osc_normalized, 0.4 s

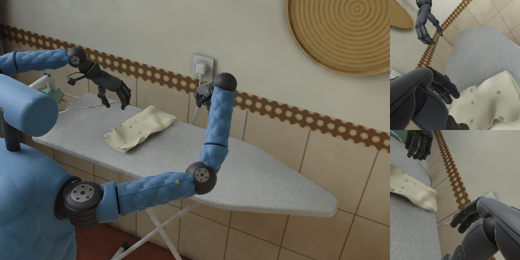R 663 -368 1070, 27 0 -96, 61 78 17, 49, tips 17 14 124, 27 80 125, 6 80 125, -16 80 121. L 620 -27 1000, 18 -14 -98, -21 96 -17, 45, tips 17 -16 123, 26 -77 124, 6 -78 124, -15 -77 121. Camera -645 -861 1930, 77 31 -56, 42 -91 7

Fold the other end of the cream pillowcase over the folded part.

[-0.029, -0.070, 0.009, 0.016, 0.000, -0.010, -0.04, 0.000, 0.000, 0.000, 0.000, 0.000, 0.000, 0.000, 0.000, 0.000, 0.000, 0.000, 0.000, 0.000, 0.000, 0.000, 0.000, 0.000, 0.000, 0.06, 0.000, 0.000, 0.000, 0.000, 0.000, 0.000, 0.000, 0.000, 0.000, 0.000, 0.000, 0.000]
